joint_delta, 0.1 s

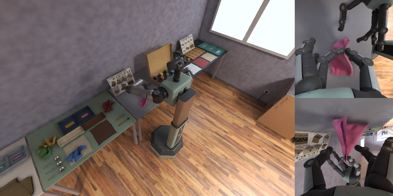R joints 45 54 -107 96 19 15 -41, 466 -95 106, 42 83 -35, -89 45 0, 57, tips 0 -39 145, 23 101 131, 0 36 147, -23 103 129. L joints 79 21 -104 94 -52 -5 159, 490 -37 159, 0 -37 -93, -100 0 0, 0, tips 0 11 145, 23 -78 145, 0 -6 144, -23 -77 145. Torso joints 893. Base. Camera -516 891 1618, 49 -43 -76, -67 -74 -1

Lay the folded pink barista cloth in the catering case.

R485471498485540477510495t500504499i500501499m500496499r500499500 L501500501501499500501500t500492497i500501500m500509496r500499500 T499 B500500500
